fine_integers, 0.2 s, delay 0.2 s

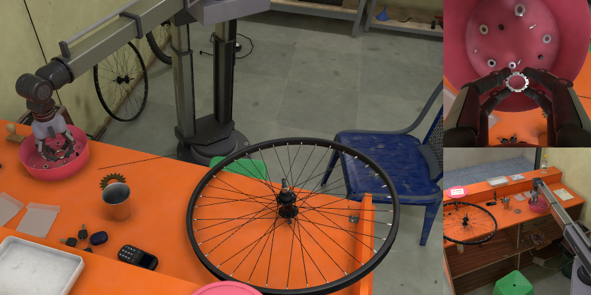R 576 -866 66, 0 0 -100, -1 100 0, 17, tips 19 -16 146, 18 17 146, -18 19 146, -18 -18 146. Camera 1584 -861 957, -62 36 -70, 49 87 1
57584,-86564,6642,119,-31392,30,1737,1874,-1639,14585,1842,1699,14591,-1842,1865,14621,-1842,-1847,14613

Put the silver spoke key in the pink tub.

57591,-86570,2357,89,-31396,27,249,1850,-406,14084,2042,-1,13891,-1642,-35,13821,-1642,153,13813
